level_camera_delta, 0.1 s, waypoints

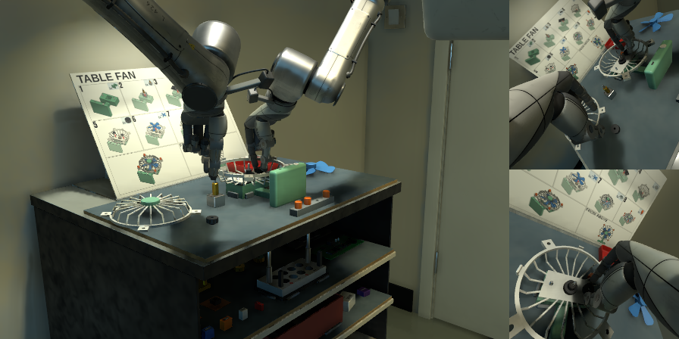R 5 280 1149, -2 100 -2, -46 1 89, 12, tips 15 30 134, 17 68 135, 7 48 70, -11 45 62. L -83 233 927, 0 100 0, 33 0 -94, 17, tips 15 -27 134, 16 -74 136, 7 -47 80, -11 -43 71. Camera 346, 0 25 97, 100 2 0

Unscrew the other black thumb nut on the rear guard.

R501503499502584497501t500500500i500501500m500500500r500500500 L500501500500499499501t499500500i501501500m500500500r500499499
